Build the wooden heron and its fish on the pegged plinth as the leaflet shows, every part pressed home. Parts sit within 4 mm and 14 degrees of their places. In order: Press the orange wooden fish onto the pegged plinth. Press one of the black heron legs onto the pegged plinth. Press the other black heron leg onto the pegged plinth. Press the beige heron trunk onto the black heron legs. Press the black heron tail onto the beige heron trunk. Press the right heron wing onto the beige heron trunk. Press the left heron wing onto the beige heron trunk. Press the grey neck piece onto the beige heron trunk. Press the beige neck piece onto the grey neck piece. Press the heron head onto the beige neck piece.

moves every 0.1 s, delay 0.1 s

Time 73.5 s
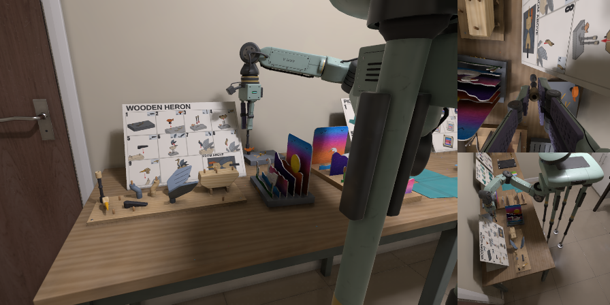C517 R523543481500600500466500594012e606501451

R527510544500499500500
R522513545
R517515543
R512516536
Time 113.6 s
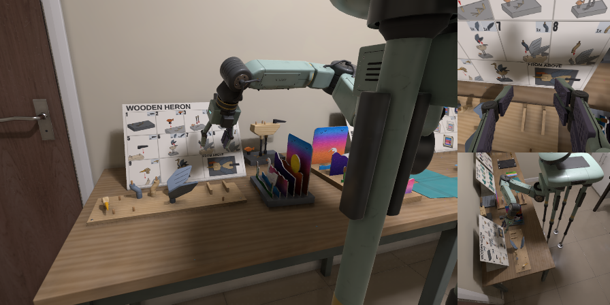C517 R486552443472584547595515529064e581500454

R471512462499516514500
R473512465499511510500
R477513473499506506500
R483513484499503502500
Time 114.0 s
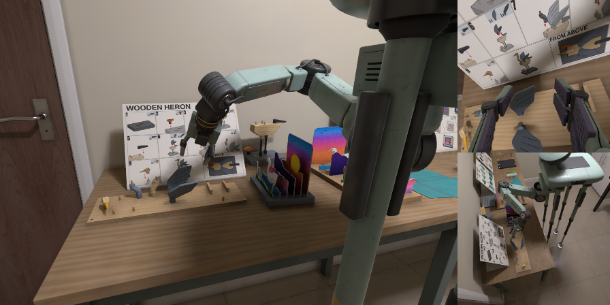C517 R472558428468578553594533508064e559501452

R490512495
R495509502
R498505503
R499502501
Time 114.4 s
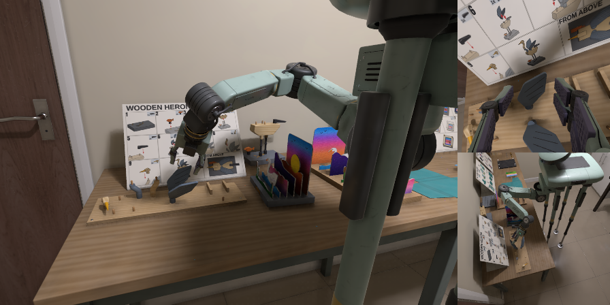C517 R468562426469578554594533506064e555503452

hold
hold
R498505503
R496511506500500501500
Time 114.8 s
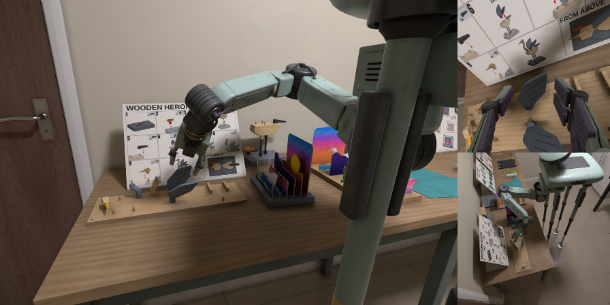C517 R468563426468578553594534507064e555503452

R495515509
R494516511
R495514509
R496510506
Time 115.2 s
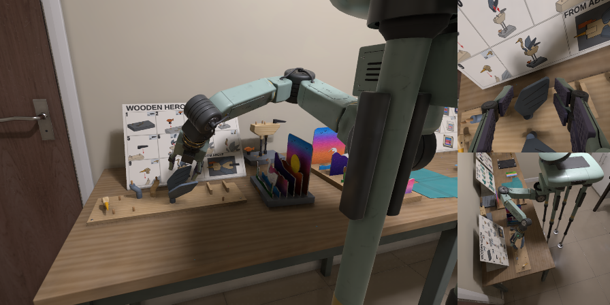C517 R466570431468578553594534506064e555507453

hold
hold
R500500500500499500472
hold
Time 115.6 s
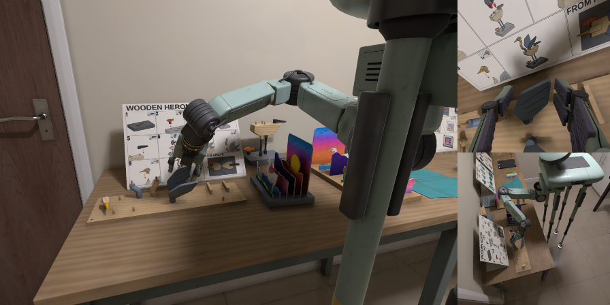C517 R465571431468578553594534507063e555508453

R500500500
hold
hold
hold
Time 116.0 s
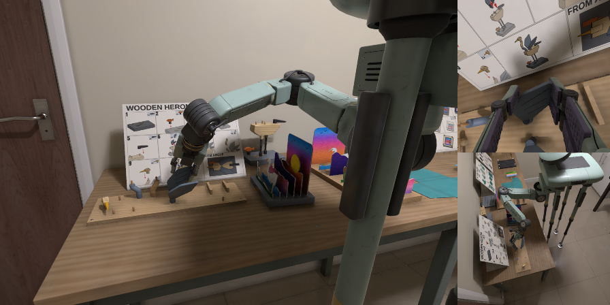C517 R465571431467578553594534507045e555508453

hold
hold
hold
hold
R500492500
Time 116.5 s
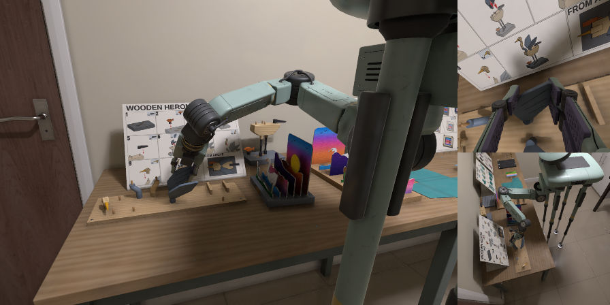C517 R465571431467578553594534507045e555508453

R500484501
R502476503
R505473507
R513471516
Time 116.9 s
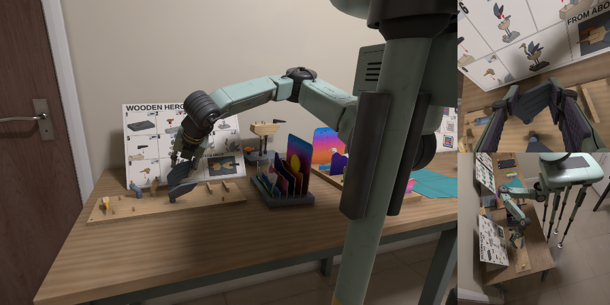C517 R466563432467578553594534507044e559503453

R522471524
R528475530
R532478534
R533480535501499500500
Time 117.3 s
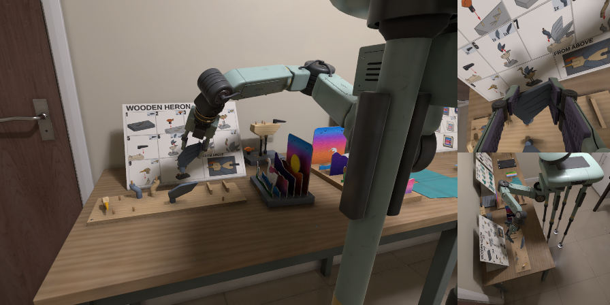C517 R476551443467578553594534507044e578500454

R532482535501499499500
R531482536
R531483536501500499500
R532484537501499500500
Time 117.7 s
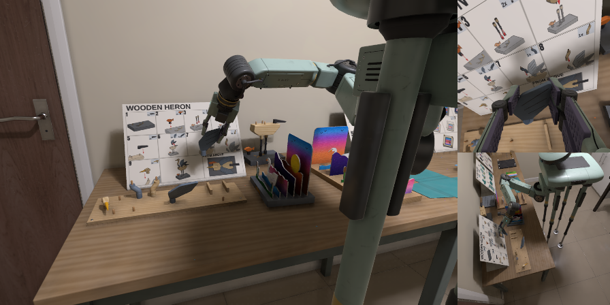C517 R491543458467578553594533509044e599501452

R533485537501499500500
R534486538
R534486538501499499500
R532486538
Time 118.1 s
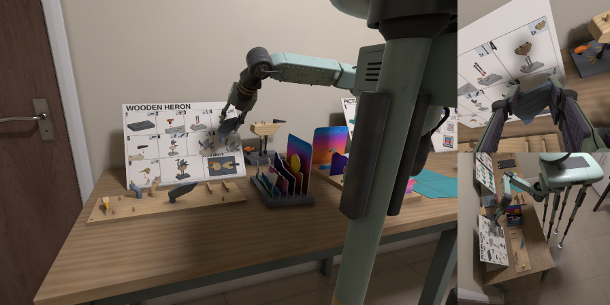C517 R506537474467578553594533511044e617505447

R531486538
R532487539501500500500
R532488539502499499500
R531488539
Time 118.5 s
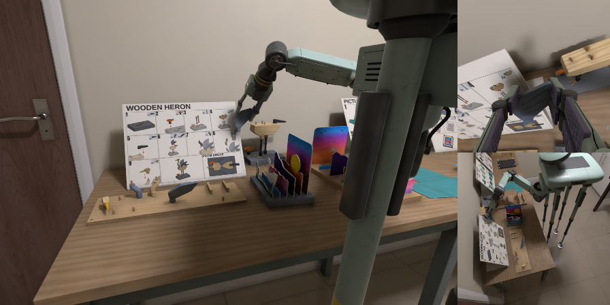C517 R520531490467577554594532512044e628508443

R529488541
R528489541501500500500
R527490540501499500500
R525491540
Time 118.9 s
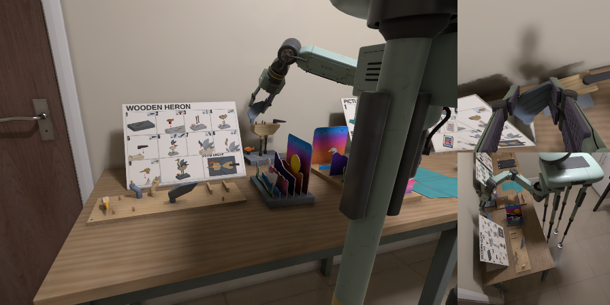C517 R534526507467577554594531514044e632511440

R521494537
R515498529
R510502519
R505506510
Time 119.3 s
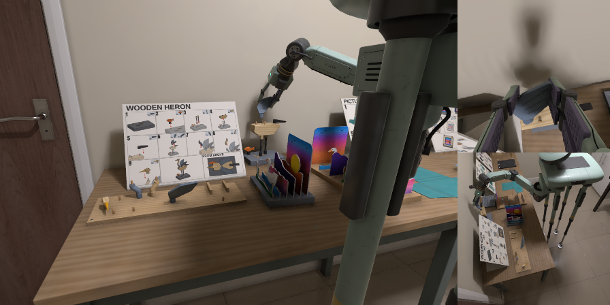C517 R542524522466577554594531514044e631512441

R501508503
R500506500
hold
R500500500
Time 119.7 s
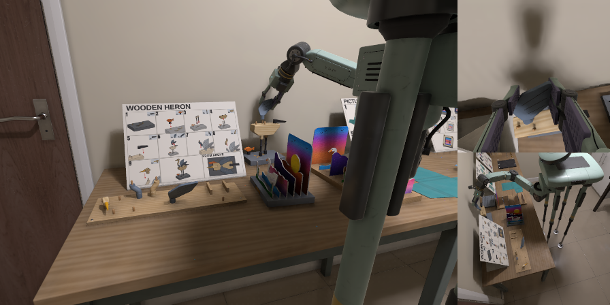C517 R543526523466577554594531514044e632514441

hold
hold
R500502499
R501504499
R501506500
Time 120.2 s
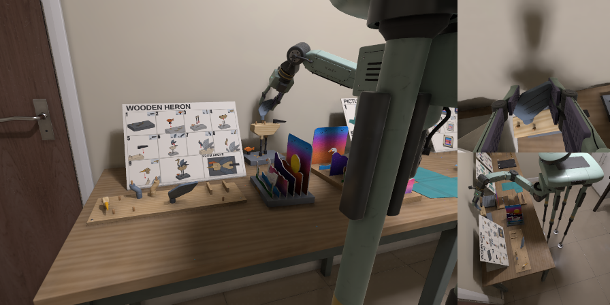C517 R543527523466577554594531514044e632514441

R501507500
R500505500
R500502500
hold
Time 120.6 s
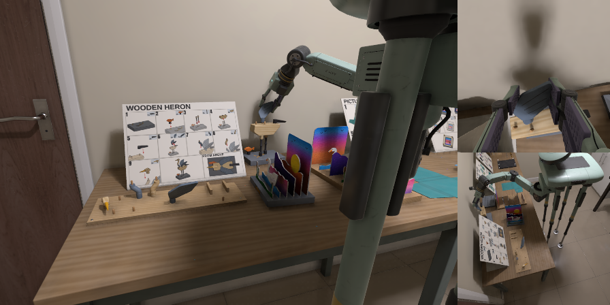C517 R544529523466577554594531514044e633515441

hold
R500505500
R500510500
R501508500
hold
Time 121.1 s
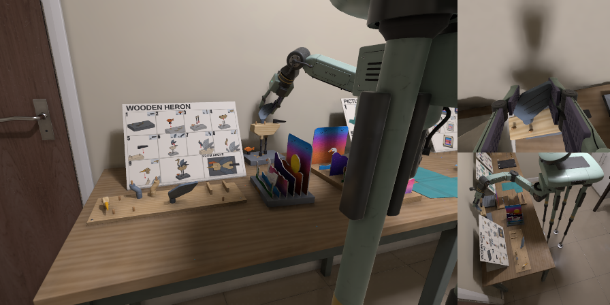C517 R544531523466577555594532514044e633517441

R500502500
R499499500
R499498500
hold
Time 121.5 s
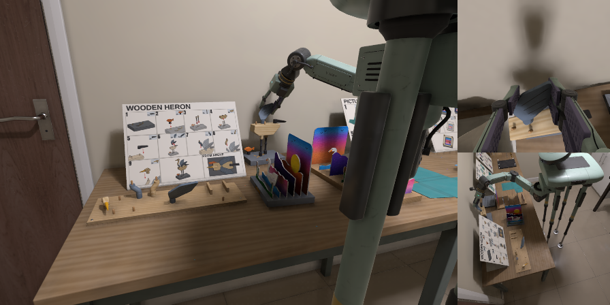C517 R544531523466577554594532514044e633516441

hold
hold
R500500500500500499516
R500501500
hold
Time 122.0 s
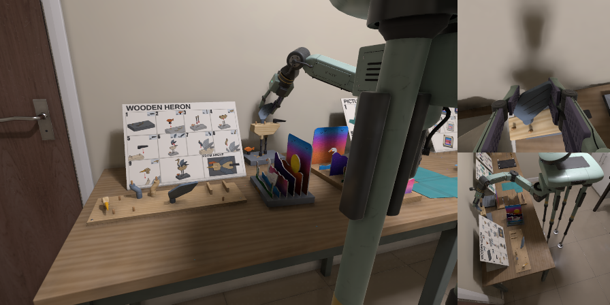C517 R544531523467577555594531514047e633516441

hold
R500501500
hold
hold
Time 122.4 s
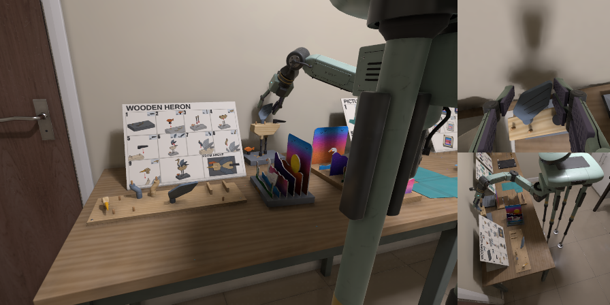C517 R544531523467577554594531514061e633516441

hold
R503494495
R505488490500500500462
R506484487
R504485485
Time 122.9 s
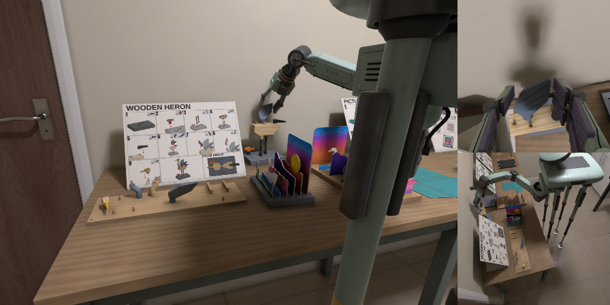C517 R545528520467577554594531514057e635514439

R496490478
R487496471
R479502464
R475505459
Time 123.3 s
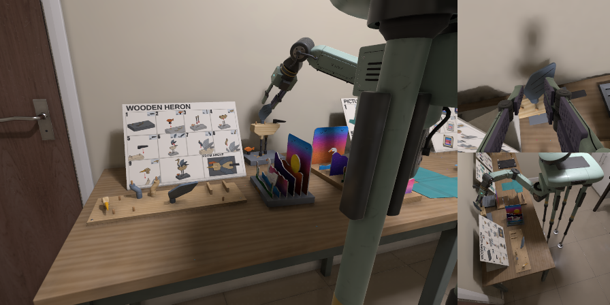C517 R541524510467577555594531514024e636511437

R473506457500499500500
R471506456501497499500e491493505
R471508456502494495500e487491507
R471510456503490492500
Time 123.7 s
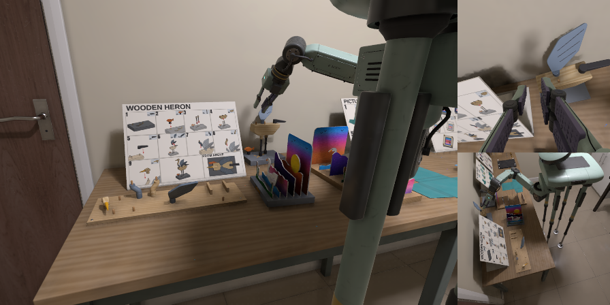C517 R529527491467577555594529517023e632507439

R471512456505486489500
R472511456507483486500
R473511456508481484500
R473512455507479483500e466489513
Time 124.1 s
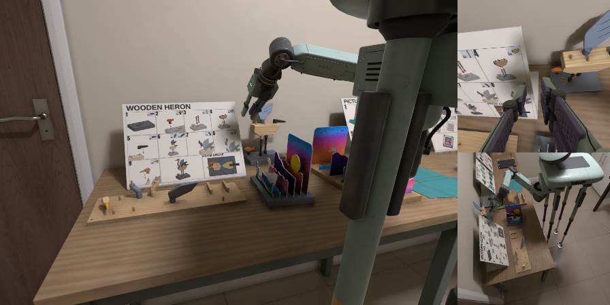C517 R516532472469578555592509539023e622499442

R474513456507479483500e460497517
R474513458507480484500e457495515
R473513458507479483500e451498515
R473514457507479483500e448497512
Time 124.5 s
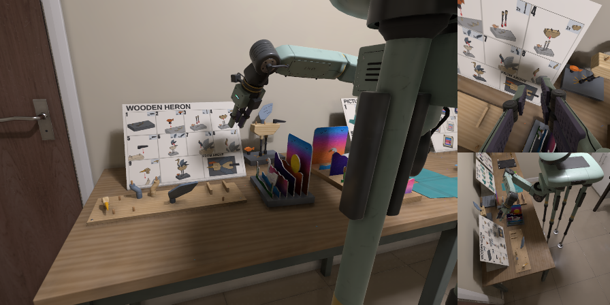C517 R504537453473579554574481565023e603497450

R473515458506479484500
R473515457506479484500e445487500
R474514458506479484500e441501502
R474515459506479484500e440504498
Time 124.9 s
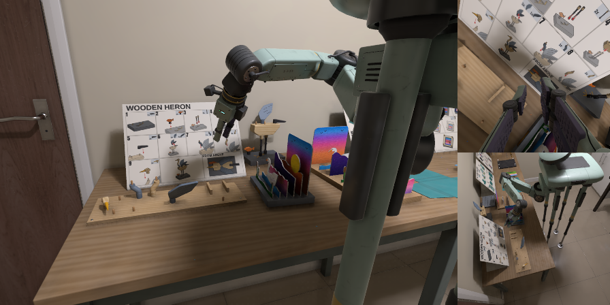C517 R491544435476581554542459581023e578494452

R474517460506479484500e443498491
R474517459506479484500
R475518459505480485500
R476520459504482486500
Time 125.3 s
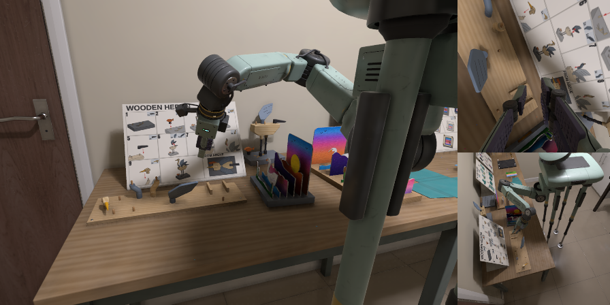C517 R479551417479582554503445584023e553492447

R477520462502486490500
R478519466501491493500
R483518474501495497500
R489515483500497499500
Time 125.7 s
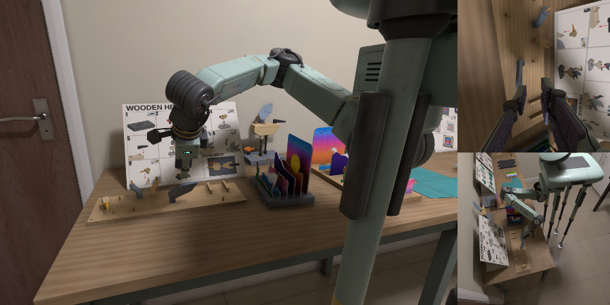C517 R469560402482583553480444580023e534494438

R494512493
R496509502
R498505503
hold
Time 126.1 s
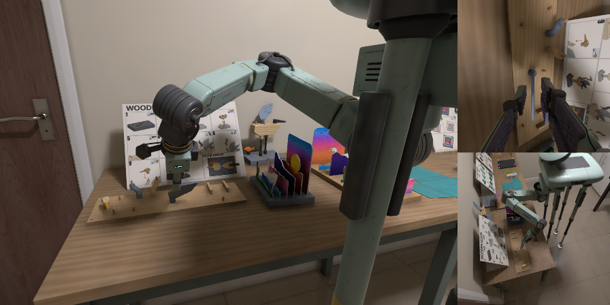C517 R466565400481583553478444580023e532497438

R500500500
hold
R500501501
R499504503
R498508505
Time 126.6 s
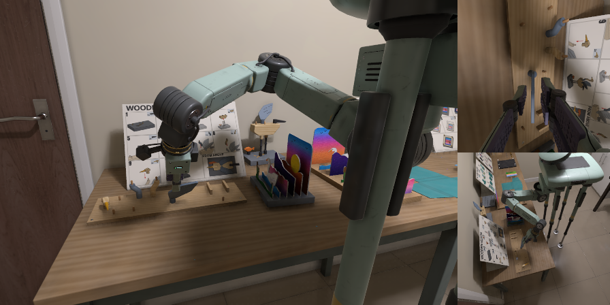C517 R466566400481583553478444580023e532497438

R497514507
R496518509
R496518509
R496515509
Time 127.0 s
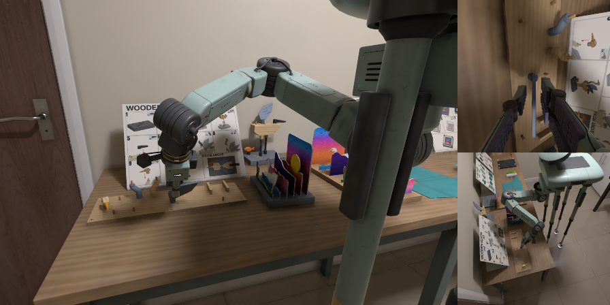C517 R465572404481583553478444580023e532500440

R497512507500500500500
R498508504
R499504502
R500501501
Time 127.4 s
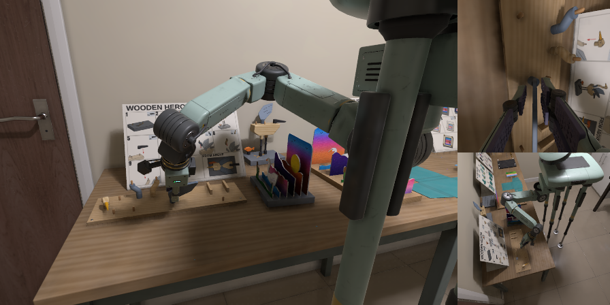C517 R464576406482583553478444580023e531502440

hold
R500499500500500500477
hold
R500500500
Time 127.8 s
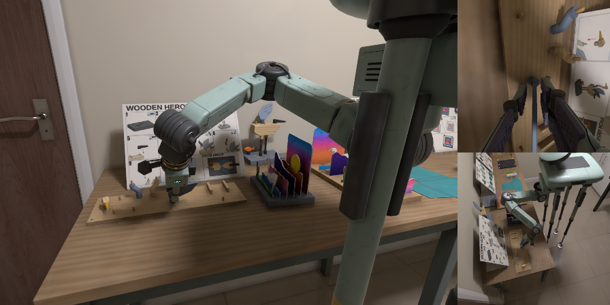C517 R464576406482583553478444580016e532502441

hold
hold
hold
hold
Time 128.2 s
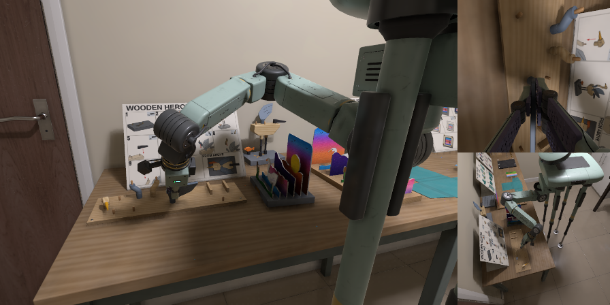C517 R464576406481583553478444580005e532502441

hold
hold
hold
R501492500
R501483500
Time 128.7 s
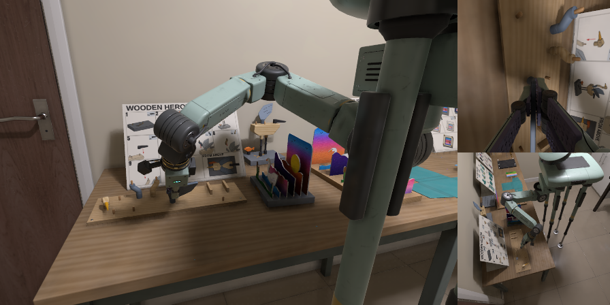C517 R464576406481583553478444580005e532502441

R503476502
R505476507
R512477518e523491510
R521480527500500499500
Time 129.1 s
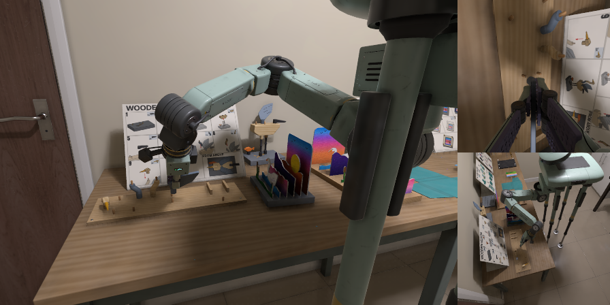C517 R466566408481583553478444580005e539497442

R527482536
R529484540500499499500
R531485541e553506521
R531485539500499499500e551517520
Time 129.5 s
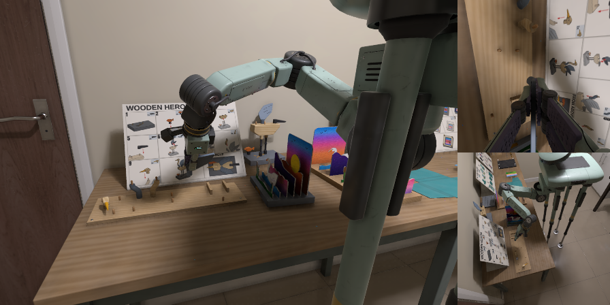C517 R478558424481583552477445580005e561496451

R530486540500499499500e552513514
R530486540500499499500
R531486539500499499500
R531486539500499499500
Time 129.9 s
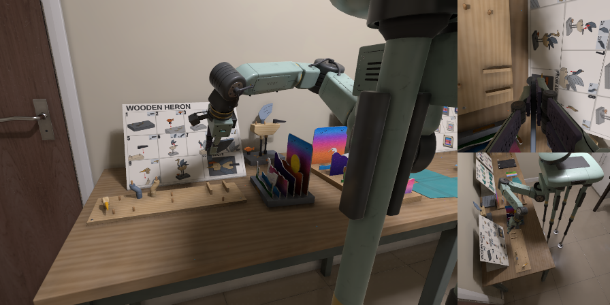C517 R492552441481584551475446580005e586500454

R531486539500499499500
R532486539500499499500
R533486540500499499500
R532486540500499499500e542511491
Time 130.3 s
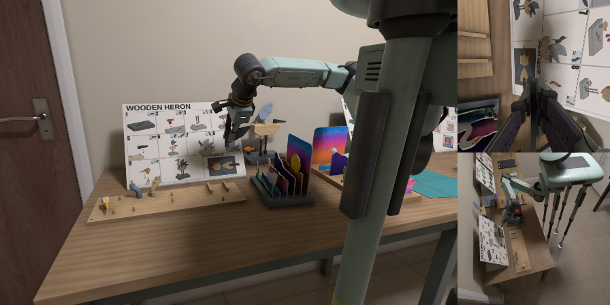C517 R507546458481584550472446580005e608503451

R530486539e536512491
R531486541500500499500e534502486
R531485541e530498484
R529484542
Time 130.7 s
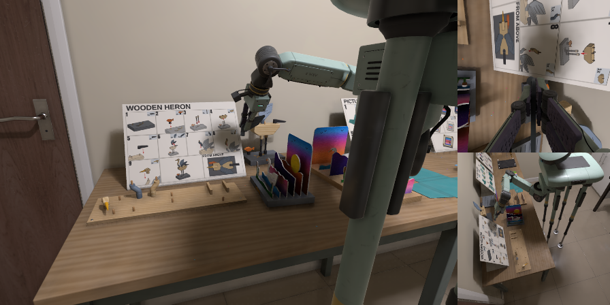C517 R521539475482585549471447580005e623505445

R528486542
R529487542
R528487540
R525488535
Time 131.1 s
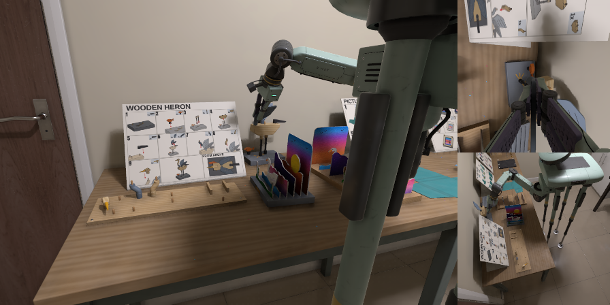C517 R534533493481585549471448580005e630508441

R519492528
R514497520
R507503511
R502506504
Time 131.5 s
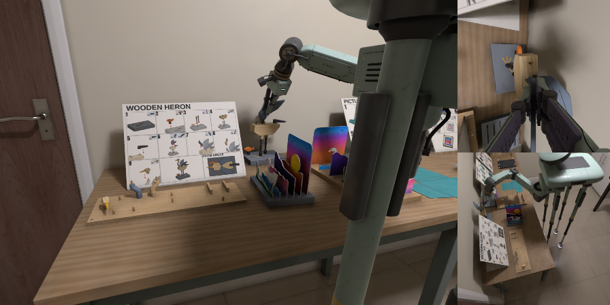C517 R542531504481585549471447580005e632509440

R500505500
hold
hold
hold
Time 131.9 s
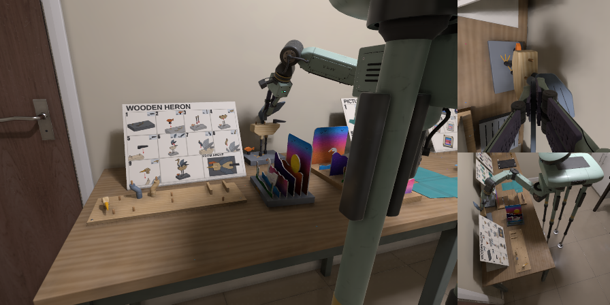C517 R542532504482585550471447580005e632509440

R500502500
R500503499
R500506499
R500508499
R500506500
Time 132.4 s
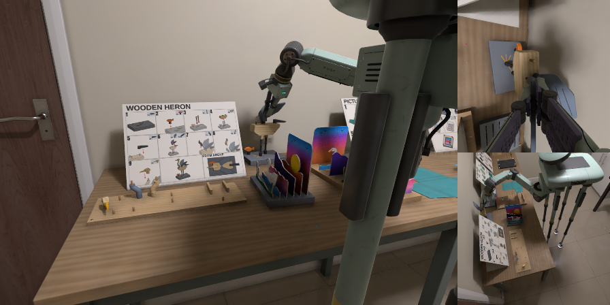C517 R542534504482585550471447580005e633511439

R500502500
hold
hold
R500505500
R500510500
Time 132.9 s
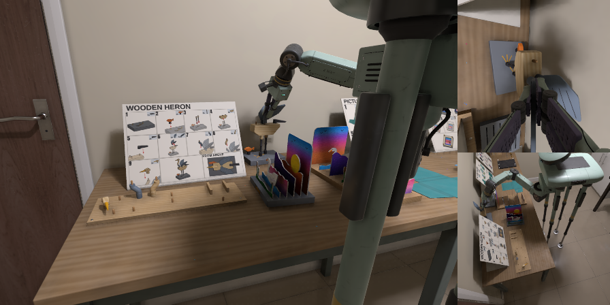C517 R542535504482585550471447580005e633511439

R500509501
hold
R500504501
R500501500
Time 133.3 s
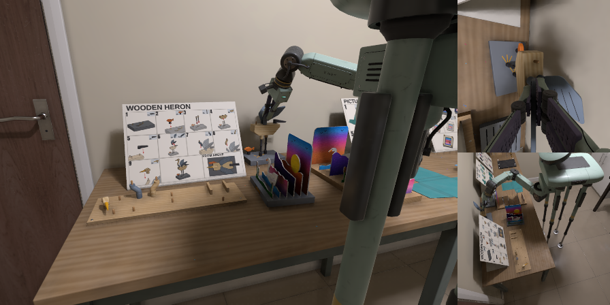C517 R543537503481584550471446579005e634512439

R500500500
hold
hold
R500501500500499500514
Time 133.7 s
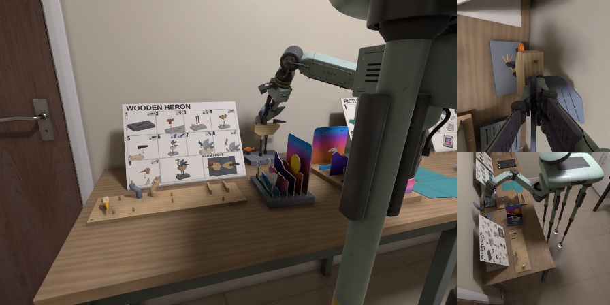C517 R542537503481585550471447580005e633512439

R500502500
hold
hold
hold
